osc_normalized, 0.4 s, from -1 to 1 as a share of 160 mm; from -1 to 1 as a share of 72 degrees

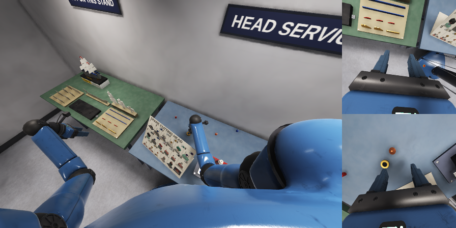R 467 -302 906, 3 -15 -99, -97 -24 1, 62. L 565 444 1096, 32 -28 -90, -68 -74 -1, 51. Base. Camera 102 -17 1745, 58 -14 -80, -24 -97 0

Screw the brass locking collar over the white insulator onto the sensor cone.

[0.322, 0.069, -0.319, 0.090, 0.022, 0.043, -0.33, 0.000, 0.000, 0.000, 0.000, 0.000, 0.000, -0.09, 0.000, 0.000, 0.000]
